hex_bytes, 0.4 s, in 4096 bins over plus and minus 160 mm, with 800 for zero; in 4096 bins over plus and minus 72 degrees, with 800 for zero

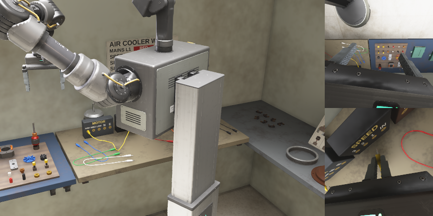R -156 889 1873, -6 92 38, 100 5 3, 11. L -415 463 1267, 0 100 0, -97 0 -22, 110. Base. Camera 969, 1 39 92, 100 -2 0

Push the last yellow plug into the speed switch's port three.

6C36BF7F389A81E5DFF01800800800800800800000800800800
